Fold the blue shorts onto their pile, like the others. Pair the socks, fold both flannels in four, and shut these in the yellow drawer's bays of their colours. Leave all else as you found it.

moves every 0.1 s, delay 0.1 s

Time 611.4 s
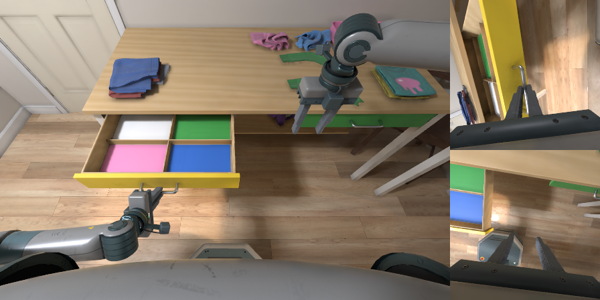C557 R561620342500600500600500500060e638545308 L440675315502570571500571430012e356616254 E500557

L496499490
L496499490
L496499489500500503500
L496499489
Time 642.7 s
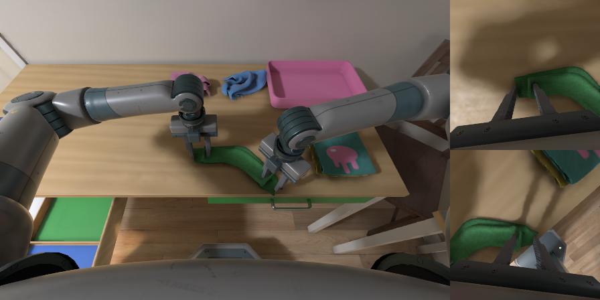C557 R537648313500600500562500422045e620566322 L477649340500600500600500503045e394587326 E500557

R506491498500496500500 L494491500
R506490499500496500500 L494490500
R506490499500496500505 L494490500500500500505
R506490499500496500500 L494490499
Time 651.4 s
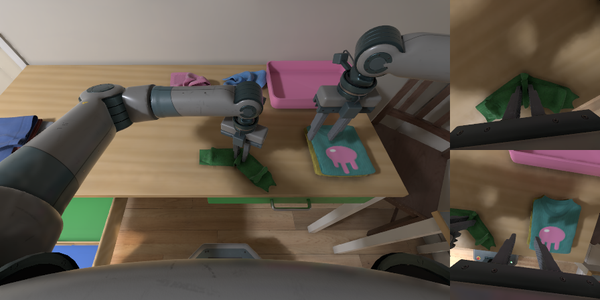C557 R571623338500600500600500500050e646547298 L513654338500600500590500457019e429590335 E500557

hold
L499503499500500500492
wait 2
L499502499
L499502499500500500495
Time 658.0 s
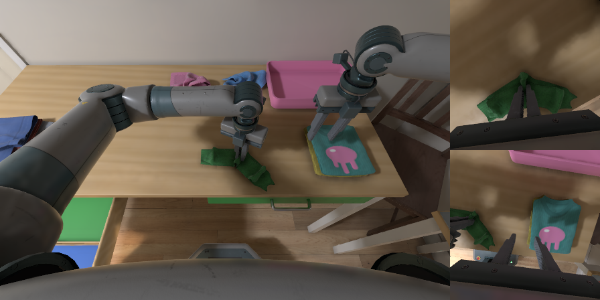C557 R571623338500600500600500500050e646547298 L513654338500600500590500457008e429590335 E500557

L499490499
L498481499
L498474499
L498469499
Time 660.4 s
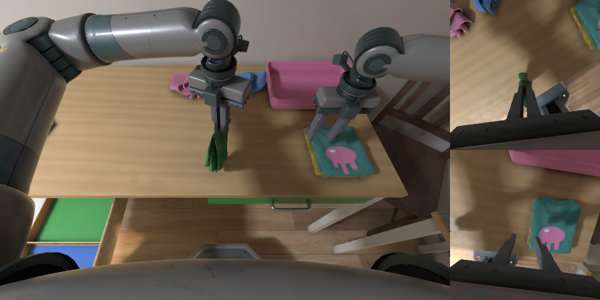C557 R571624338500600500600500500050e646547298 L494612336500600500590500457008e409557338 E500557

L469497496
L475497497
L481499497
L489499498
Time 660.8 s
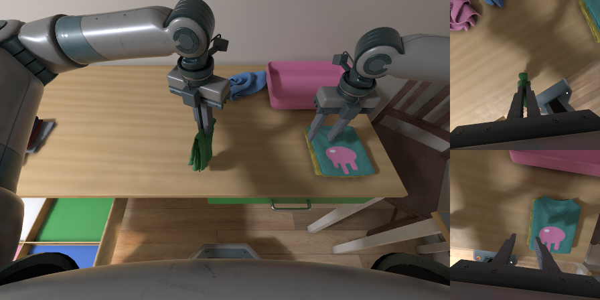C557 R571624338500600500600500500050e646547298 L484611335500600500590500457008e400556335 E500557

hold
hold
hold
hold
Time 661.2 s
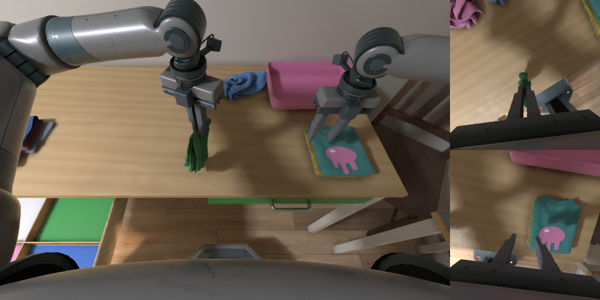C557 R571624338500600500600500499050e646547298 L482611335500600500590500457008e399556334 E500557

hold
hold
hold
hold
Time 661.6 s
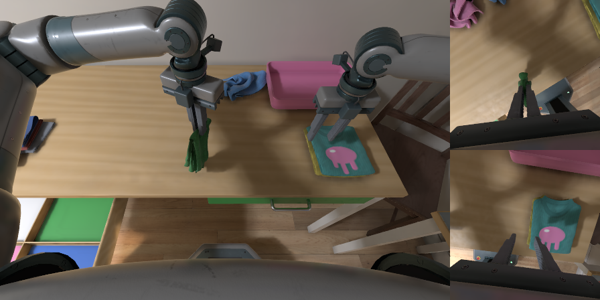C557 R571624338500600500600500500050e646547298 L482611335500600500590500457008e399556334 E500557

hold
Re499505501 L491499499
L481499498
L469499497
L462498496
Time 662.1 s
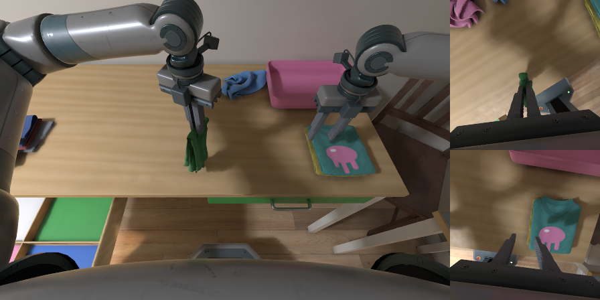C557 R571622338500600500600500500050e646546298 L479609334500600500590500457008e393555332 E500557

L458499494
L456499494
L456499494
L457499494
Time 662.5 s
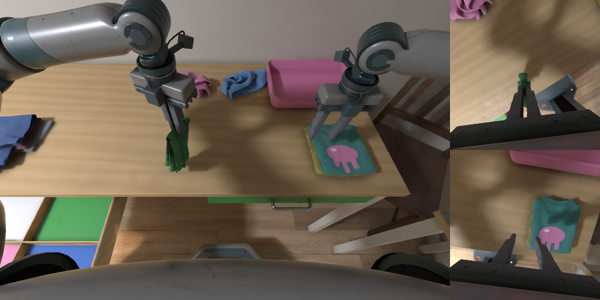C557 R571622338500600500600500500050e646546298 L462609333500600500590500457008e379556324 E500557

L458499493
L458499493
L458499492
L459499491
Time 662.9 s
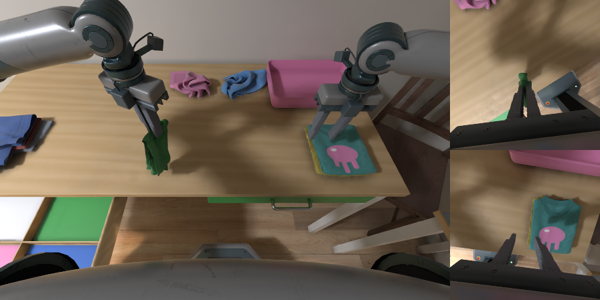C557 R571622338500600500600500500050e646546298 L447609331500600500590500457008e366556313 E500557

L460500490
L460501490
L460501489
L460500489
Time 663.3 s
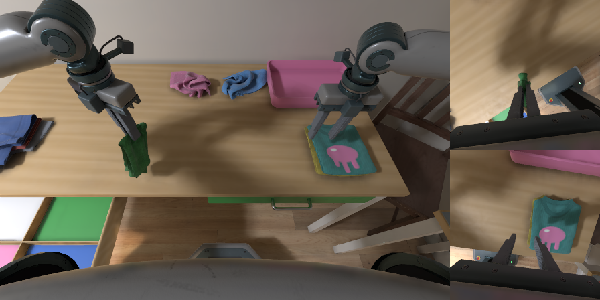C557 R571622338500600500600500500050e646546298 L435609328500600500590500457008e354556300 E500557

L461499487
L462498487
L463499486
L463500486
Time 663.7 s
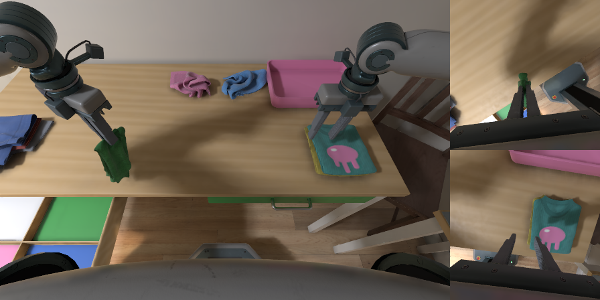C557 R572622338500600500600500500050e646546298 L421609324500600500590500457008e345555285 E500557

L462501486
L462500485
L461500483
L460501481
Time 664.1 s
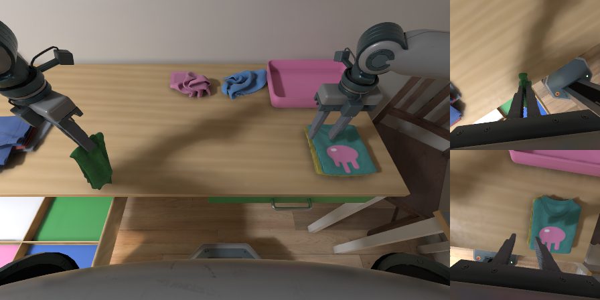C557 R572622338500600500600500500050e646546298 L408609319500600500590500457008e338554269 E500557

L460502479
L460502479
L461503478
L462504478
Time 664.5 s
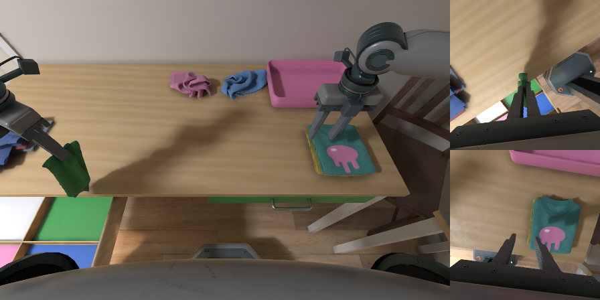C557 R572622338500600500600500500050e646546299 L392611311500600500590500457008e334552250 E500557

L463505478
L463505477
L464506478
L465506478e502495459
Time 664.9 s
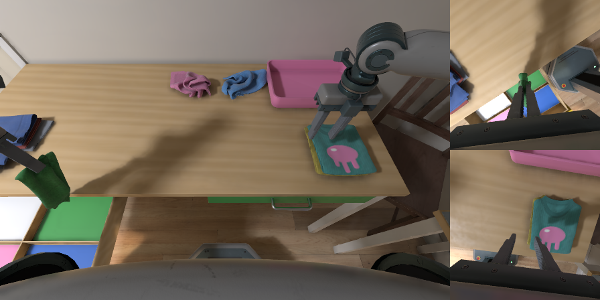C557 R572622338500600500600500500050e646546299 L380613305500600500590500457008e333548232 E500557

L467507480
L468507482
L470509485
L471512487
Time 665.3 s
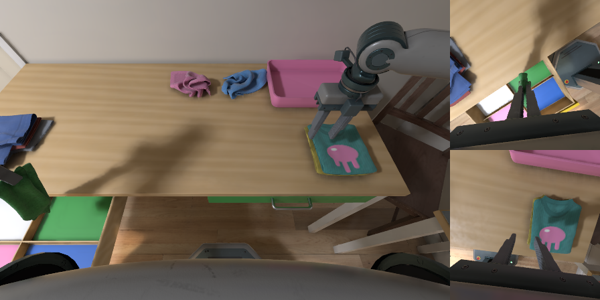C557 R572621338500600500600500500050e646546299 L368615298500600500590500457008e334546219 E500557

L473518490
L474523491
L477527492e502500492
L481528494500500501500e501502497
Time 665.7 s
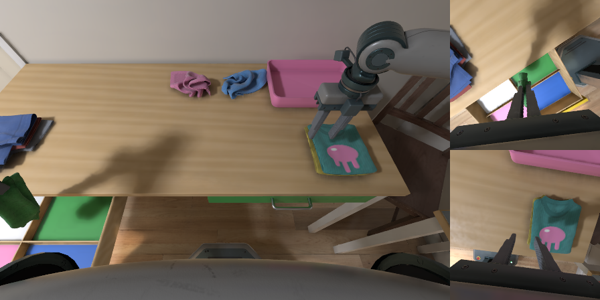C557 R572621339500600500600500500050e646546299 L358622295500600500590500457008e335544213 E500557

L486523496
L491517497
L495509498
L498503498
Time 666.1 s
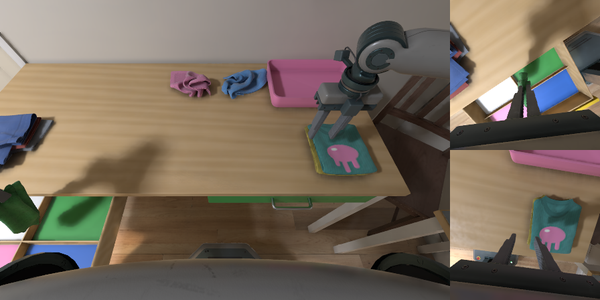C557 R572621338500600500600500500050e646546299 L354630294500600500590500457008e335544213 E500557

hold
hold
hold
hold
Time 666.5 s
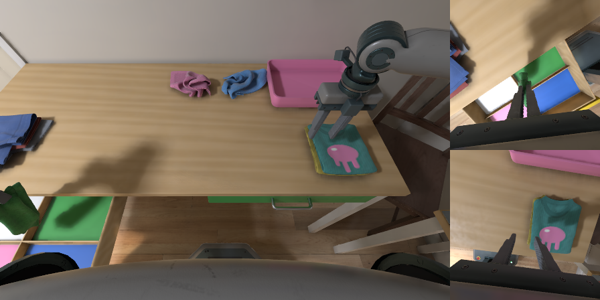C557 R572621338500600500600500500050e646546299 L353631293500600500590500457008e335544213 E500557

hold
hold
L502499500
hold
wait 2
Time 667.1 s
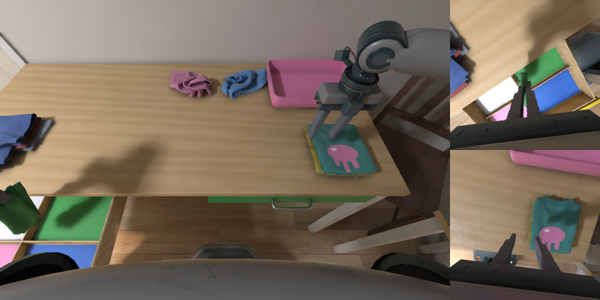C557 R572621338500600500600500500050e646546299 L353631294500600500590500457008e335544213 E500557

hold
hold
L500502498
L500506497
L500511496
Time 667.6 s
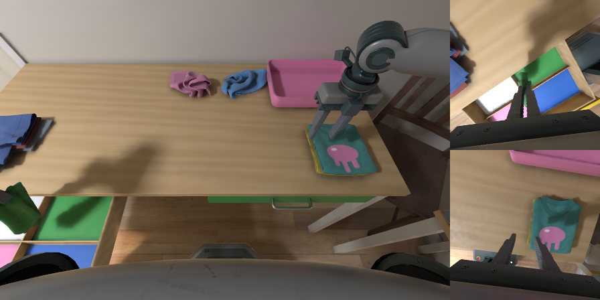C557 R572621338500600500600500500050e646546299 L353632293500600500590500457008e335544213 E500557

L500514496
L500516496
L500516497
L501516497
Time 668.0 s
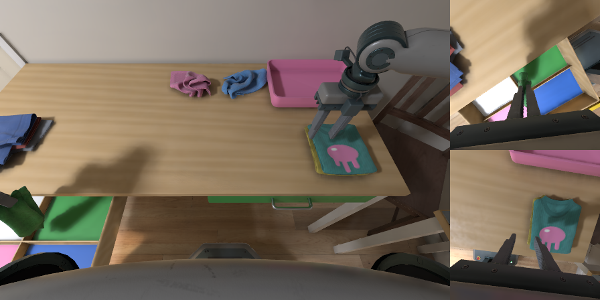C557 R572621339500600500600500500050e646546299 L353637292500600500590500457008e335544213 E500557

L502515498
L503516498501500502500
L505515499501500503500
L508515499500500504500
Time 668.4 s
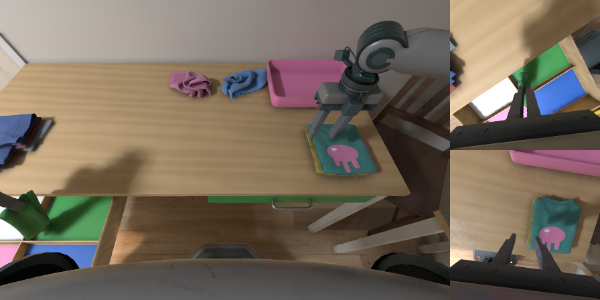C557 R572621339500600500600500500050e646546299 L354643292498600500590502457008e335544215 E500557

L510514499500500504500
L511514499500500503500
L512514499500500503500
L512514499500500503500
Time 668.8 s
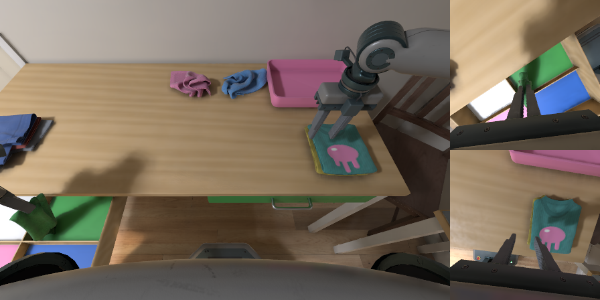C557 R572621338500600500600500500050e646546299 L357649292494600500590505457008e334546220 E500557

L512513499500500504500
L512513498500500504500
L512513498500500504500
L512512499501500504500
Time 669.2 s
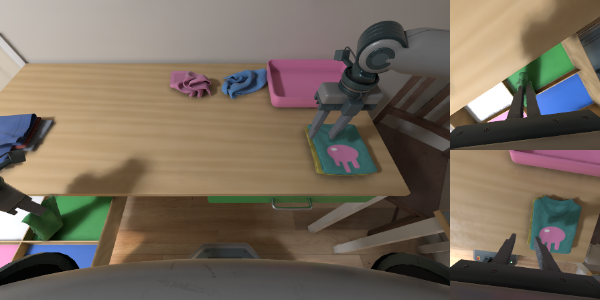C557 R572621338500600500600500500050e646546299 L361654292489599500590510457008e333548225 E500557

L513512499501500504500
L512511498500500504500
L513511498500500504500
L513510499500500504500
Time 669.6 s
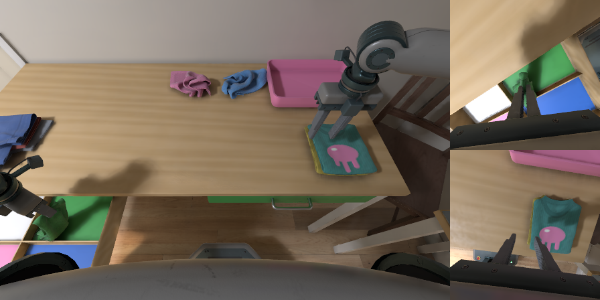C557 R572621338500600500600500500050e646546299 L366659291484599500589515457008e333551231 E500557

L514511498500500505500
L514510498500500505500
L514510499500500504500
L514509499500500504500
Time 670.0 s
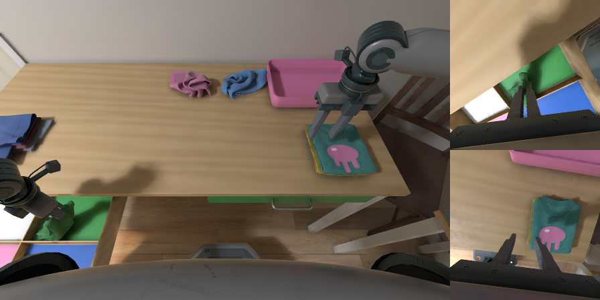C557 R572621338500600500600500500050e646546299 L370663291479598500588519457008e333555238 E500557

L514509498500500504500
L514510498500500504500
L514510499500500504500e503512527
L514510499500500504500
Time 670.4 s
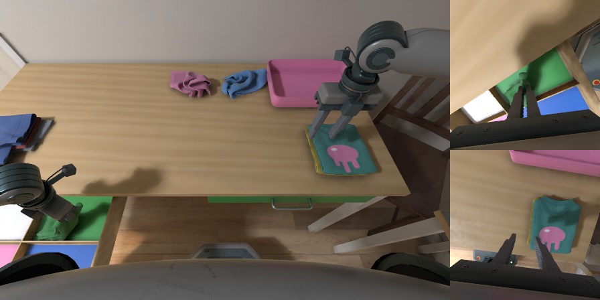C557 R572621338500600500600500500050e646546299 L375667291474597500587523457008e333560246 E500557

L513510499500500505500
L514510499500500504500
L514509499500500504500
L515508499500500504500
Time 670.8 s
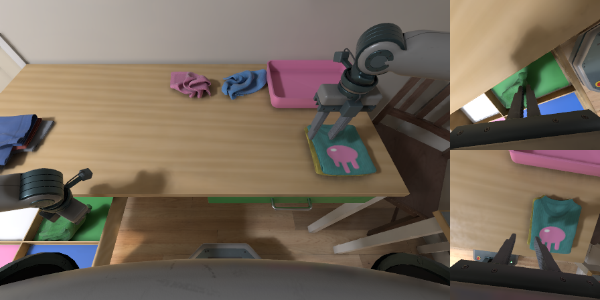C557 R572622338500600500600500500050e646546299 L380671291469595500586528457008e335565255 E500557

L515509499500501504500
L513509499500500504500
L511508499500500504500
L509506499
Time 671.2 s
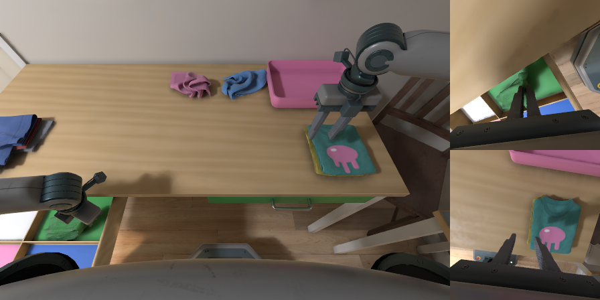C557 R572622338500600500600500500050e646546299 L384674291464593500585532457008e338572264 E500557

L507504499500500502500
L504502498
hold
hold
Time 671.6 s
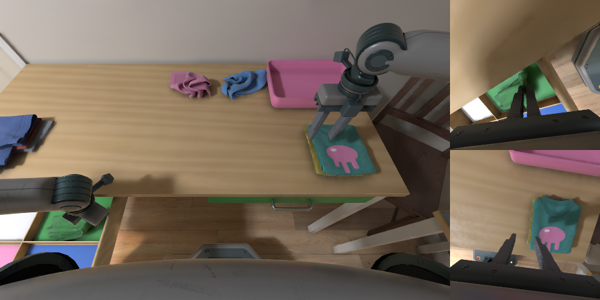C557 R572622338500600500600500500050e646546299 L386676290463593500584534457008e340574266 E500557

hold
L501499500501500500505
L502499500501500499511
L502499500
L502499500500501498510
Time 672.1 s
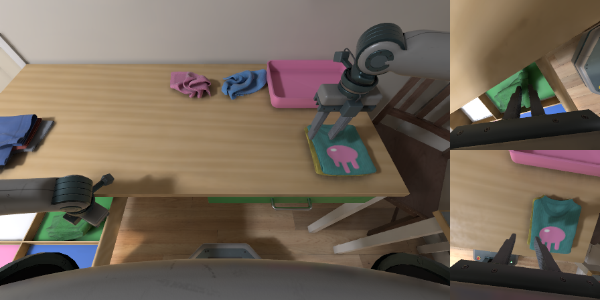C557 R572622338500600500600500500050e646546299 L387676290463593501584533458019e340574266 E500557

L502499500500501498500
L502499500
L502499499500500499500
hold
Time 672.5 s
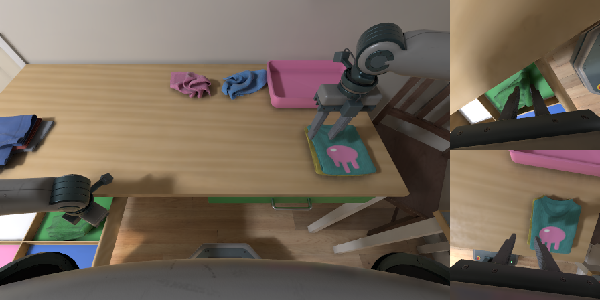C557 R572622338500600500600500500050e646546299 L387676291465594501584532457029e339574266 E500557

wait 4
L500500499
hold
hold
hold
L503494499500500497500
L505487499500500495505
L507480500500500492500
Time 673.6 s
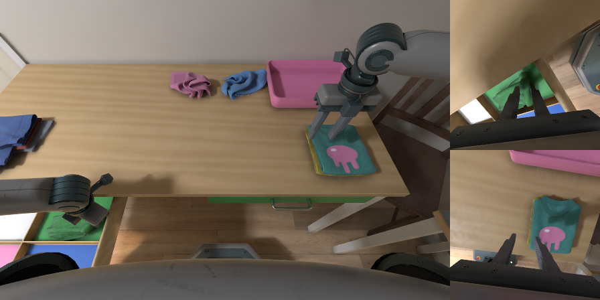C557 R572622338500600500600500500050e646546299 L388674290468595501585529457033e338572264 E500557

L508475499500500490497
L505472500500500490500
L501470500500500491500
L497469501500500492500
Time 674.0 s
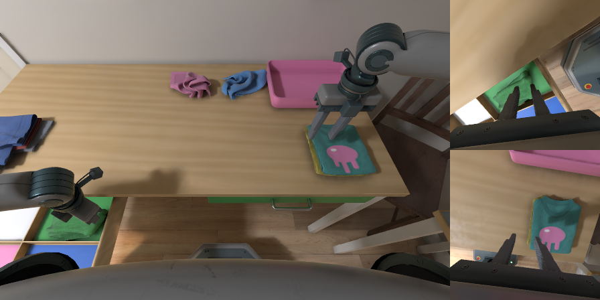C557 R572622338500600500600500500050e646546299 L390665291479598500588519457030e335564255 E500557

L495469501500500492500
L494469501500500492500
L494470502500500492500
L494473502500500493506
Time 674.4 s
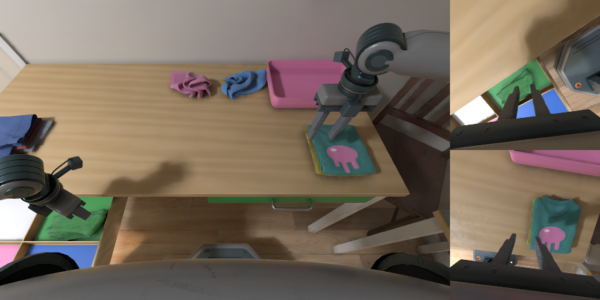C557 R572622338500600500600500500050e646546299 L388655291488599500589511457030e333556243 E500557

L494476503500500494503
L495478506500500496500
L495479511500500497500
L496480516500500498500
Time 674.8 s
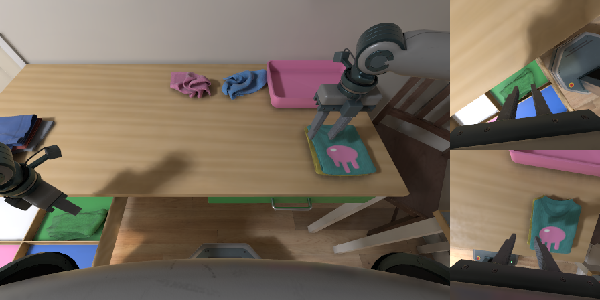C557 R572622338500600500600500500050e646546299 L386646294495600500590505457033e333552236 E500557

L496481521500500498500
L496482525500500498500
L497483528500499498503
L498485529500500498500
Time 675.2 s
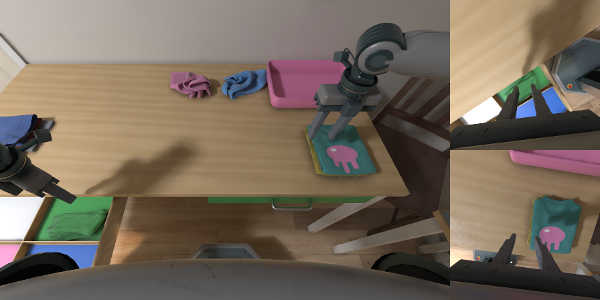C557 R572622338500600500600500500050e646546299 L384640301497600500590502457033e333553239 E500557

L498488527500500498500
L498492523
L498494516
L499497509
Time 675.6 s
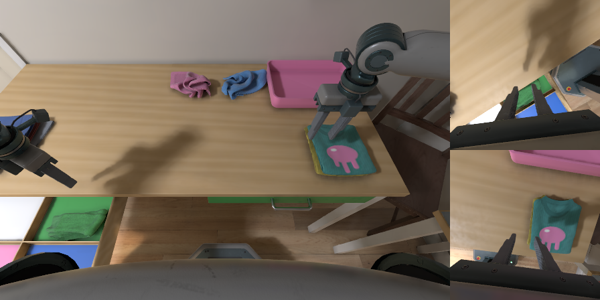C557 R572622338500600500600500500050e646546299 L384637311500600500590500457036e333554244 E500557

L500498503
hold
hold
hold
B506504500
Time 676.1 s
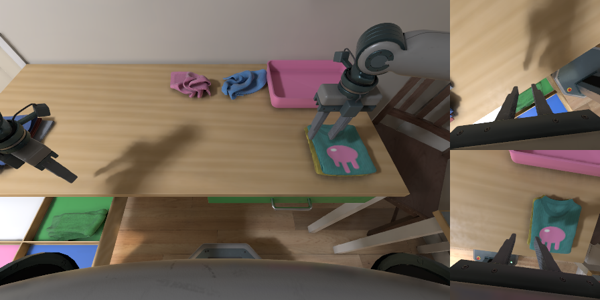C557 R572622338500600500600500500050e646546299 L383636312500600500590500457036e333554245 E500557

B516510500
L499501501500500499500 B527517499
B536523499
B544528500
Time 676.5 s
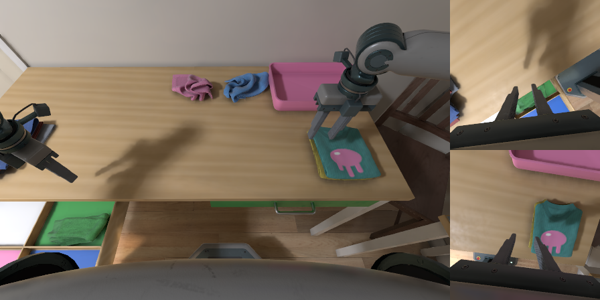C557 R571622339500600500600500500050e646546300 L383636313500600500590500457036e332554246 E500557

B550531500
B553533499
B553533499
B550532500
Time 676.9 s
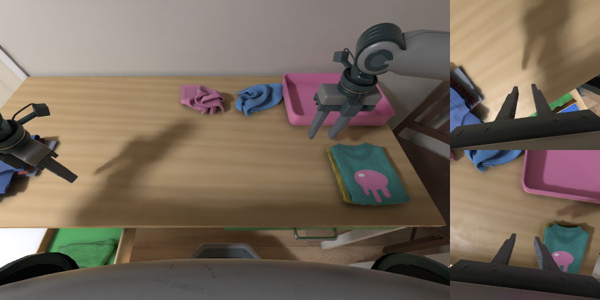C557 R572622338500600500600500500050e645546301 L383636312500600500590500457036e331554248 E500557

B546529500
B539525499
B530519499
B519512500
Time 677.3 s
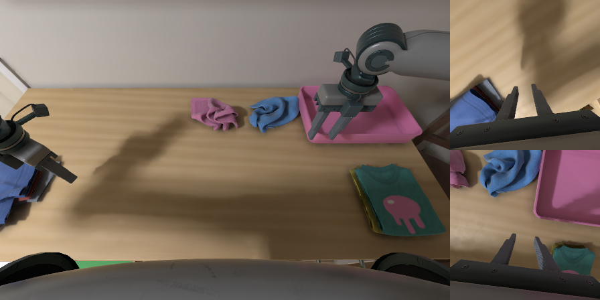C557 R572622338501600500600499500050e647546297 L384637311501600500590499457036e334553243 E500557

B509505500
hold
hold
hold
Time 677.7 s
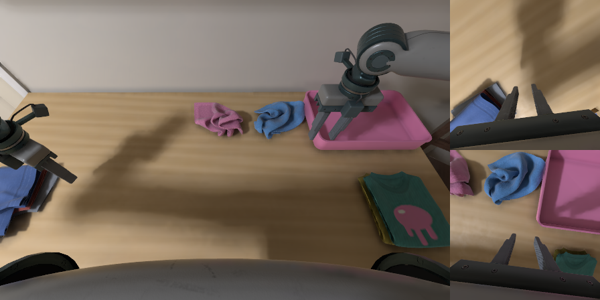C557 R572622338500600500600500500050e647546298 L383636312500600500590500457036e333554244 E500557

hold
hold
hold
hold
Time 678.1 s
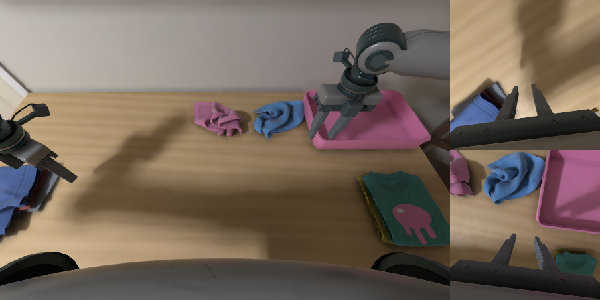C557 R572622338500600500600500500050e646546298 L383636312500600500590500457036e333554245 E500557

L508496506
L516493516501501500500
L527490527501502499500
L534488533502503499500
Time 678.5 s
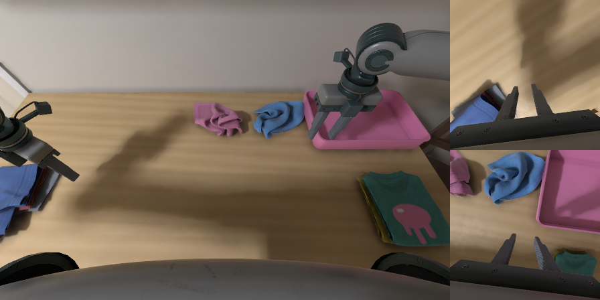C557 R572622338500600500600500500050e646546299 L388635317501600501590500456036e334555251 E500557

L538488536502503499500
L539488537502503499503
L539490538502502499500
L540492538502502499496
